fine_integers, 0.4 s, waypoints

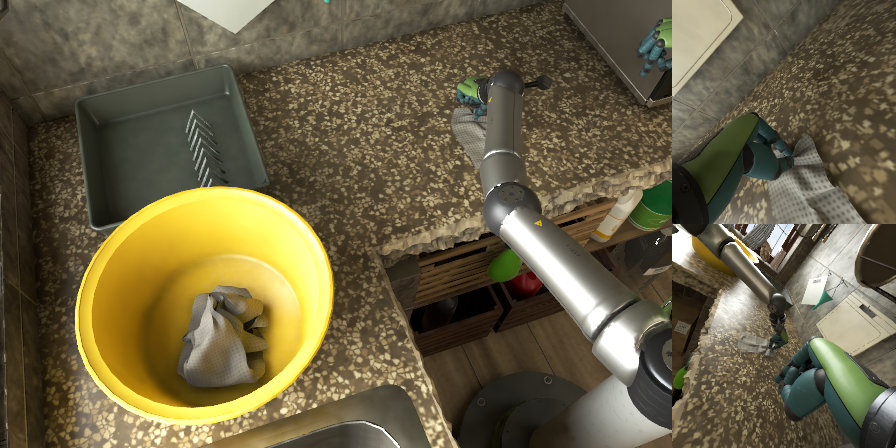R 461 -340 226, 19 18 -97, 68 69 26, 0, tips 22 44 81, 17 47 124, 6 43 74, -10 41 67, -22 39 60. L 703 -148 25, 3 -1 -100, -90 43 -3, 0, tips 15 -38 125, 18 -51 125, 6 -44 65, -9 -41 58, -21 -41 52. Camera 148 696 1073, 42 -31 -86, -61 -79 -1
46120,-34004,22564,11451,27802,3614,0,2153,4394,8058,1739,4660,12412,589,4346,7422,-1020,4059,6662,-2205,3908,5983,70314,-14797,2512,-16705,26385,-433,0,1498,-3804,12470,1794,-5091,12530,636,-4389,6462,-945,-4091,5755,-2128,-4050,5229

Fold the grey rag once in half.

46110,-33992,22571,11452,27801,3606,0,2166,4442,8108,1692,4713,12453,590,4346,7414,-1010,4053,6684,-2236,3894,6056,67446,-13373,6112,-16716,26396,-322,0,1630,-4916,12106,1892,-4060,12158,635,-4488,6310,-999,-4147,5698,-2127,-4146,5134
